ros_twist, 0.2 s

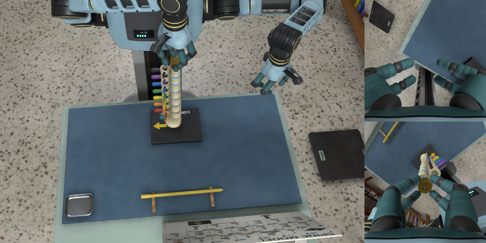R 374 48 357, 2 0 -100, -64 -77 -1, 18, tips 19 -17 131, 19 17 131, -19 17 131, -19 -18 131. L 357 347 180, 0 0 -100, 57 -82 0, 35, tips 18 25 110, 19 -25 110, -19 -25 109, -19 25 109. Base. Camera 1106 1 1219, -53 5 -85, 8 100 1

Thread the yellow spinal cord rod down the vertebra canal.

right_twist: {linear: {x: 0.000, y: -0.001, z: 0.000}, angular: {x: 0.04, y: -0.01, z: 2.07}}
right_gripper: {position: 0.018}
right_thumb: {thumb_x: 0.000, thumb_y: 0.000, thumb_z: 0.000}
right_index: {index_x: 0.000, index_y: 0.000, index_z: 0.000}
right_middle: {middle_x: 0.000, middle_y: 0.000, middle_z: 0.000}
right_ring: {ring_x: 0.000, ring_y: 0.000, ring_z: 0.000}
left_twist: {linear: {x: 0.000, y: 0.000, z: 0.000}, angular: {x: 0.00, y: 0.00, z: 0.00}}
left_gripper: {position: 0.035}
left_thumb: {thumb_x: 0.000, thumb_y: 0.000, thumb_z: 0.000}
left_index: {index_x: 0.000, index_y: 0.000, index_z: 0.000}
left_middle: {middle_x: 0.000, middle_y: 0.000, middle_z: 0.000}
left_ring: {ring_x: 0.000, ring_y: 0.000, ring_z: 0.000}
cmd_vel: {linear: {x: 0.000, y: 0.000}, angular: {z: 0.00}}
